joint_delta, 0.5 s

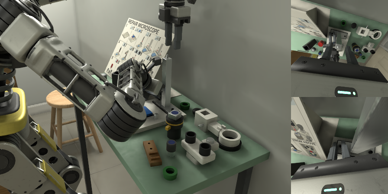R joints 42 35 -72 110 16 -60 51, 480 -48 45, 65 31 -70, 44 -90 1, 14. L joints 103 -13 -96 44 -75 93 -119, 505 -91 250, 0 0 -100, 8 -100 0, 40. Torso joints 406. Base. Camera 78 -847 484, 36 82 -44, 92 -40 -1

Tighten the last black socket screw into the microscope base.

R477460515499437418568487 B500500500
